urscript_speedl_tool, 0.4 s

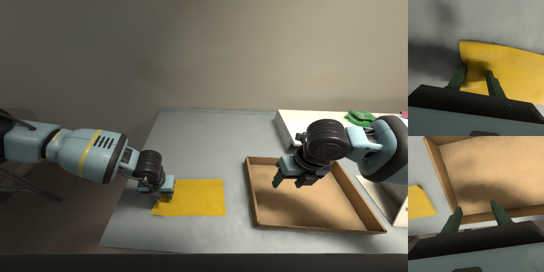R 268 441 216, 0 100 0, 100 0 0, 64. L -158 559 224, 0 100 0, 100 0 0, 47. Base. Head 0 46. Camera 573, 0 72 70, 100 0 0

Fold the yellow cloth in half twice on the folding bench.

speedl(in_tool([0.000, 0.000, 0.000, 0.00, 0.00, 0.00]), a=5) # right
rq_move(106) # right
speedl(in_tool([-0.002, 0.012, 0.000, 0.01, 0.00, 0.00]), a=5) # left
rq_move(169) # left
set_base([0.000, 0.000, 0.000])
set_head([0.00, 0.00])
